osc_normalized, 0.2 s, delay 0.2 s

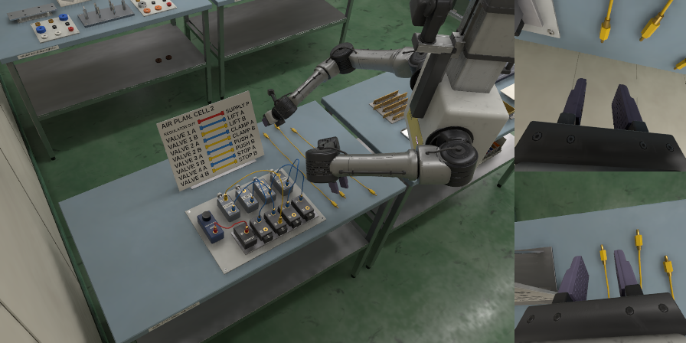R 574 -351 114, 36 -43 -83, -76 -65 1, 38. L 275 2 114, -37 43 -82, -76 -64 1, 38. Base. Camera 571 1093 1422, 2 -66 -76, -100 -8 4

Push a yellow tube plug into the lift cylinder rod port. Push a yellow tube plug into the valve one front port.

[0.011, -0.013, -0.103, -0.030, -0.035, 0.014, 0.20, 0.001, 0.001, -0.104, 0.030, 0.035, -0.002, 0.20, 0.000, 0.000, 0.000]
